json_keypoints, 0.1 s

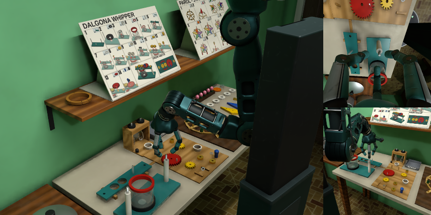R 302 91 964, 0 0 -100, -97 23 0, 44, tips 0 -30 153, 26 15 153, -26 15 153. Base. Camera -525 797 1698, 68 -57 -45, -64 -77 0
{"arm": {"points": [302.5, 90.5, 1083.6, 333.3, 83.4, 963.5, 271.1, 98.1, 963.7], "thumb": [0.0, -30.4, 152.5], "index": [26.1, 15.1, 152.7], "middle": [-26.1, 15.1, 152.6]}, "base": [0.0, 0.0, 0.000]}

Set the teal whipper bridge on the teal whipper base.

{"arm": {"points": [323.8, 106.6, 1083.6, 359.2, 101.9, 963.5, 287.6, 111.7, 963.7], "thumb": [0.0, -36.4, 152.5], "index": [31.1, 18.1, 152.7], "middle": [-31.2, 18.1, 152.6]}}
